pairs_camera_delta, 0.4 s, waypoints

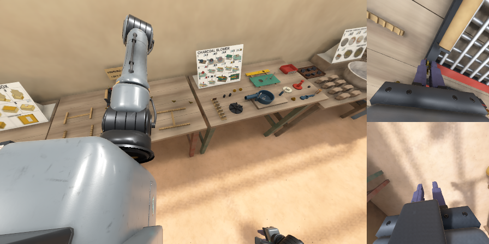R 404 583 623, 0 53 84, 9 84 -53, 24. L -302 -108 930, 0 53 85, -87 43 -26, 13. Base. Head 85 58. Camera 1608, 0 -53 -85

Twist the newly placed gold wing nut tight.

R: position x=+0 y=+0 z=+0 rotation rx=+0.2 ry=-0.2 rz=+0.1 | L: position x=+0 y=+0 z=-1 rotation rx=-0.2 ry=-0.1 rz=-0.2 grip=+31 | base forward=+0 left=+0 turn_left=+0.0 | head pan=-0.7 tilt=+0.1
